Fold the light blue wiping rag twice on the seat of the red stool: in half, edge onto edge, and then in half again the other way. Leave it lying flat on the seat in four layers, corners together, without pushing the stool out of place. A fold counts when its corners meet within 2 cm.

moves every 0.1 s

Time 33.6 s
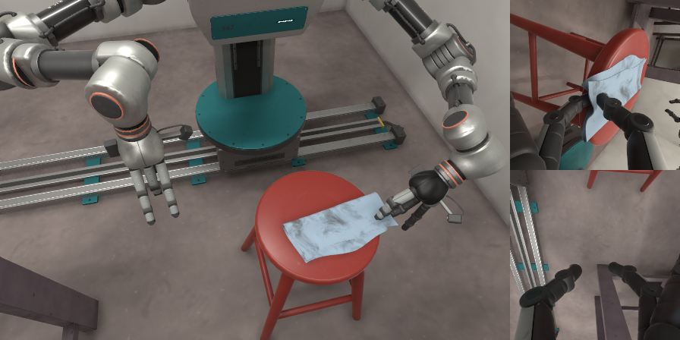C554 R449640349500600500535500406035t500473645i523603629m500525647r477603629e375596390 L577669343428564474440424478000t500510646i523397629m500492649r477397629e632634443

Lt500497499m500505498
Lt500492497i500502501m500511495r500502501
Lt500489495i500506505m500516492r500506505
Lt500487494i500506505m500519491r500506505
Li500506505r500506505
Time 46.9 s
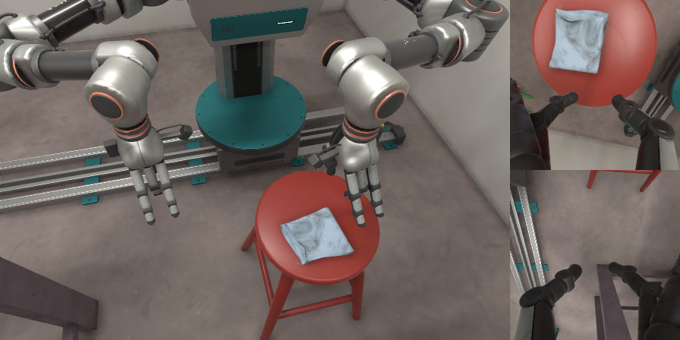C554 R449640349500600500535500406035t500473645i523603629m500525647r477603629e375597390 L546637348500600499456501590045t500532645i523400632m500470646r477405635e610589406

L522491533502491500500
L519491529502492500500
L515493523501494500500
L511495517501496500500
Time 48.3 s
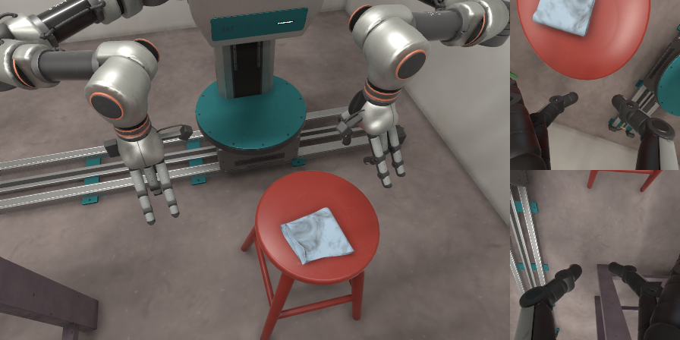C554 R449641349500600500535500406035t500473645i523603629m500525647r477603629e375597390 L556633363500600500444500583045t500532645i523400632m500470646r477405635e623588415

done
